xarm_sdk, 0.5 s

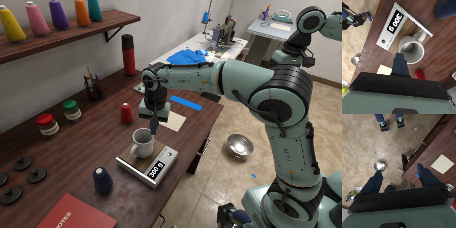R 295 40 327, 0 0 -100, 0 100 0, 94. L 260 508 181, 0 0 -100, 38 92 0, 0. Camera -158 594 662, 69 -24 -68, -24 -97 9
right.set_servo_cartesian([294.8, 39.8, 327.4, -180.0, 0.0, -180.0])
right.set_gripper_position(850)
left.set_servo_cartesian([259.5, 508.2, 181.1, 179.8, 0.2, 157.6])
left.set_gripper_position(0)

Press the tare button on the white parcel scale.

right.set_servo_cartesian([294.7, 39.7, 327.4, -180.0, 0.0, -180.0])
left.set_servo_cartesian([243.9, 462.0, 177.0, 180.1, 0.3, 181.5])
left.set_gripper_position(1)
